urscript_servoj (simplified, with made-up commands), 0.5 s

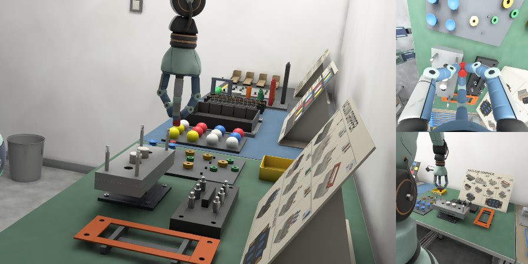R joints -9 20 105 -2 46 38, 456 72 169, 0 0 -100, 88 -47 0, 12, tips 0 -12 146, 12 7 146, -13 7 146. Torso joints 275. Base. Camera 529 -1017 401, -2 97 -24, 99 4 10
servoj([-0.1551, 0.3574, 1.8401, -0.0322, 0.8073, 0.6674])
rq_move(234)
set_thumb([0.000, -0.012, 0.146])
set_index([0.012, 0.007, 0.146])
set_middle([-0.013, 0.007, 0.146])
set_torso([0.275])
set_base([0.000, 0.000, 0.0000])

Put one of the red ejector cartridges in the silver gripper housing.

servoj([0.1098, 0.2373, 2.0353, 0.0220, 0.7423, 0.4088])
rq_move(255)
set_thumb([0.000, 0.002, 0.139])
set_index([-0.006, -0.004, 0.135])
set_middle([0.005, -0.002, 0.135])
